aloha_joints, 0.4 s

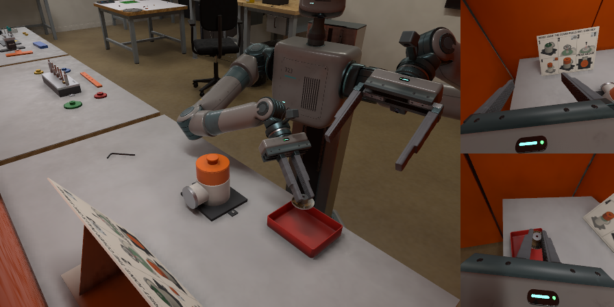R joints 71 1 -67 104 -137 68 35, 594 277 123, 42 72 -56, 86 -51 0, 22. L joints 110 71 -76 113 -105 72 38, 666 411 348, 83 -10 -54, -12 -99 0, 128. Torso joints 607. Base. Camera 1239 557 665, -66 -54 -52, -63 78 0
[1.918, 1.238, -1.321, 1.976, -1.829, 1.250, 0.665, 1.00, 1.236, 0.023, -1.174, 1.816, -2.386, 1.190, 0.606, 0.17, 0.607, 0.000, 0.000, 0.000]

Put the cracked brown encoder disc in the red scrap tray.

[1.918, 1.238, -1.321, 1.977, -1.830, 1.250, 0.665, 1.00, 1.104, 0.040, -1.251, 1.775, -2.456, 1.051, 0.518, 0.00, 0.607, 0.000, 0.000, 0.000]
